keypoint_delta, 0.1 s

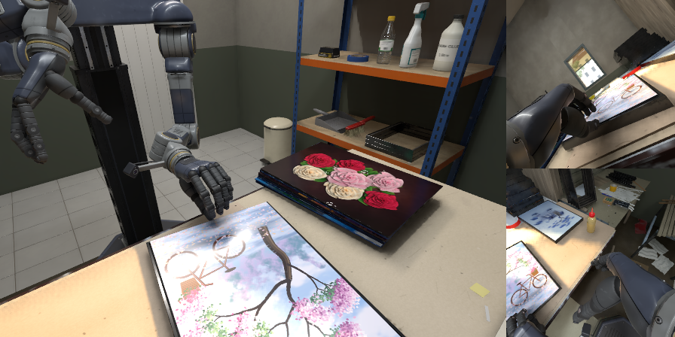R -303 175 446, 50 86 -11, -58 24 -78, 96, tips 15 -12 123, 21 106 124, 4 106 125, -13 107 122, -28 104 102. L -89 346 453, 47 67 -58, -41 74 53, 14, tips 15 -32 125, 21 -62 125, 4 -62 126, -12 -62 122, -28 -64 109. Camera 396, -1 48 88, 100 2 0

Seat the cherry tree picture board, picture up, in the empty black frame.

R500500500500500500500500500 L502500496498502503502496498t500500500l499500500
